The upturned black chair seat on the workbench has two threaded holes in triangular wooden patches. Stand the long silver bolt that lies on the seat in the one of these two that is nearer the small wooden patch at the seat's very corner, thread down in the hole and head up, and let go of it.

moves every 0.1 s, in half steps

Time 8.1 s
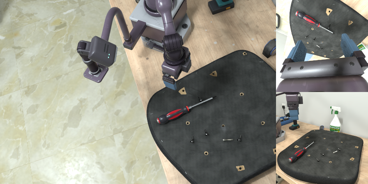C561 R486770403500600500548500587094e476692471

R500500500500500500492
R503502499502506501500
R506508497503514504491
R512514490503530506500
R517522484506546510492
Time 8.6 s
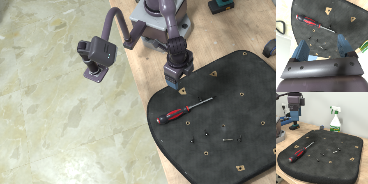C561 R488772401497600503563500578069e478693469

R524528481512558511500
R527532478515568510491
R529536475515572510500
R532536474516572508492
R532534474518572505500
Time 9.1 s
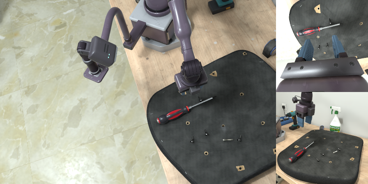C561 R496781395495598521597500523052e486704454

R531534471520574501492
R532536470521574500500
R533536468520572497491
R536534463519572494500
R539534457519572490496
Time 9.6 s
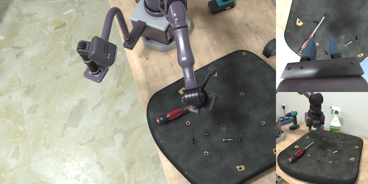C561 R506791385518591537589500455031e489721440

R540534451521570486500
R544532444521570482500
R546530439518570478500
R547528434516570474500
R545530438512568473500
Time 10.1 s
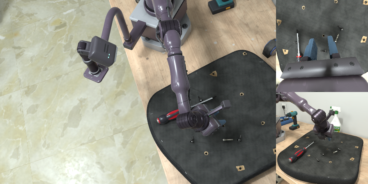C561 R518800369557577528543501410031e483743429

R540530442507562474500
R531532451503554477500
R519538465500544482500
R510538481499530488500
R504530493498518495500
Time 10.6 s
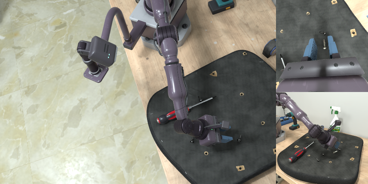C561 R525809360576565503504501400031e480749428

R499518497499510497500
R498506499
hold
hold
R500508500
R500518500
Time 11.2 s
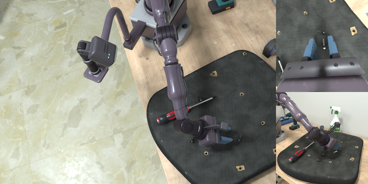C561 R524811360576565501501500400031e479749428

R500526500498500499500
R500528500
R500526500
R500522500
R500516500
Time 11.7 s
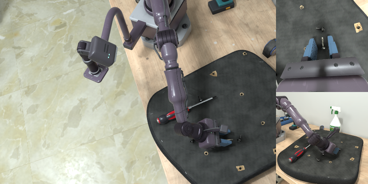C561 R525818360577564500501499400031e479754427

R500512500
hold
hold
R500500500500500500469
hold
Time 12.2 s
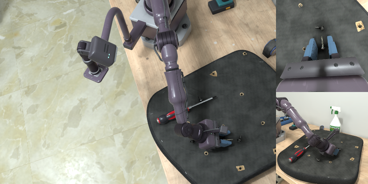C561 R524820360577564500501500400019e479755427

hold
hold
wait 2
R500484500501500503500
R501466503500500509500
R502442508499498522500
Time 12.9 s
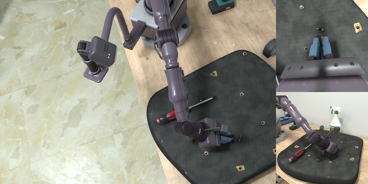C561 R525816360575566500501499400011e480751427

R501428519501498537500
R500442550500498547500
R497466582499496552500
R492482604500496555500
R491490618501498557500
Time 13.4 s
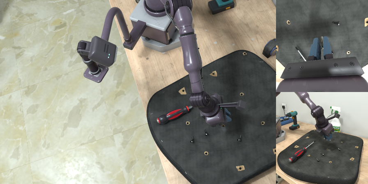C561 R524803377540592501503499400011e494722442

R493494623500498559500
R492498625500496559500
R492500625500496559500
R492500625498496558500
R494504617499496556500
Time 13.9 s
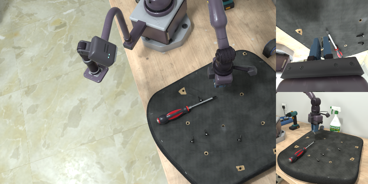C561 R522802411487599499506500400011e513708469

R494510608500498555500
R496524584498498551500
R500544555498498542500
R502552530499498531500
R501550512498500521500
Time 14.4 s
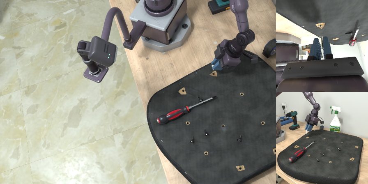C561 R521811431447585497508501400011e529718484

R502540501499500511500
R502528501
R502514501
R500506500500500500500
hold
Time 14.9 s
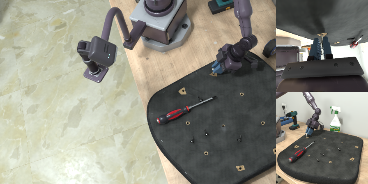C561 R521817431443582496508501400011e533724484

hold
hold
R499502497501500498500
R499504497500500496500
R501506498
R500506500
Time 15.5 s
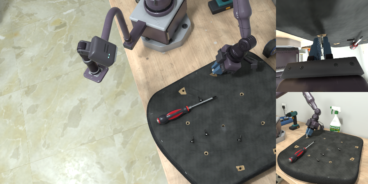C561 R521818430445583496508501400011e533724483

R500506500
R500506500
hold
hold
R500500500
hold
hold
hold
R500500500500500500527
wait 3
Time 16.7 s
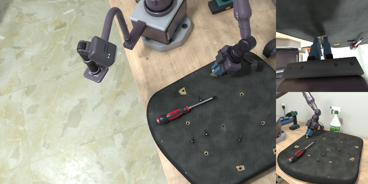C561 R521819430445583496508501400011e533724483

hold
hold
hold
hold
R502496501
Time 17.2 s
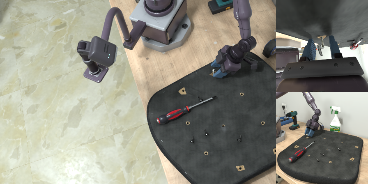C561 R521819430445583496508501400038e533724483

R504488500
R512474499500500500519
R518454500
R522440501500500500535
R524436502
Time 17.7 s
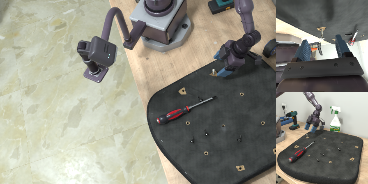C561 R525809431445583496508501400076e531719485

R522442501502500501518
R515456501
R511474501
R504490500
hold
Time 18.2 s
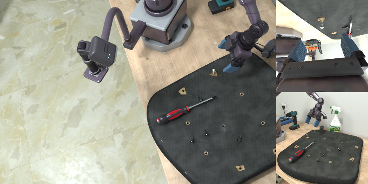C561 R529799431445583497508501400094e528715488

hold
hold
R500500500
hold
hold
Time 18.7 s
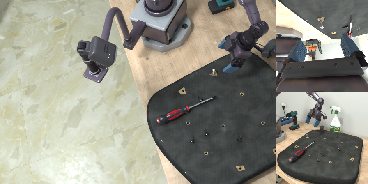C561 R529799431445583497508501400094e528715488

hold
hold
hold
hold
hold
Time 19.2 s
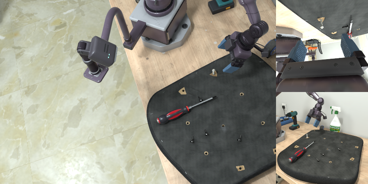C561 R529799431445583497508501400094e528715488

done
